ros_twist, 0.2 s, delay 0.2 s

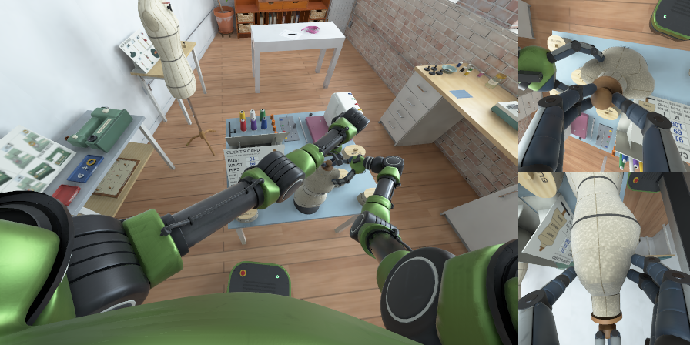R 588 -317 354, -17 80 -57, -98 -20 0, 72, tips 0 -47 145, 12 45 147, -12 40 147. L 579 -264 450, 7 -28 -96, -26 92 -29, 21, tips 0 19 145, 12 -18 146, -12 -20 146. Base. Camera 104 3 1096, 52 5 -85, 9 -100 0

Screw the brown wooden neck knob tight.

right_twist: {linear: {x: 0.000, y: 0.000, z: 0.000}, angular: {x: 0.00, y: 0.00, z: 0.00}}
right_gripper: {position: 0.057}
right_thumb: {thumb_x: 0.000, thumb_y: 0.000, thumb_z: 0.000}
right_index: {index_x: 0.000, index_y: 0.000, index_z: 0.000}
right_middle: {middle_x: 0.000, middle_y: 0.000, middle_z: 0.000}
left_twist: {linear: {x: 0.008, y: -0.005, z: -0.001}, angular: {x: -0.02, y: -0.01, z: -2.26}}
left_gripper: {position: 0.007}
left_thumb: {thumb_x: 0.000, thumb_y: 0.000, thumb_z: 0.000}
left_index: {index_x: 0.000, index_y: 0.000, index_z: 0.000}
left_middle: {middle_x: 0.000, middle_y: 0.000, middle_z: 0.000}
cmd_vel: {linear: {x: 0.000, y: 0.000}, angular: {z: 0.00}}
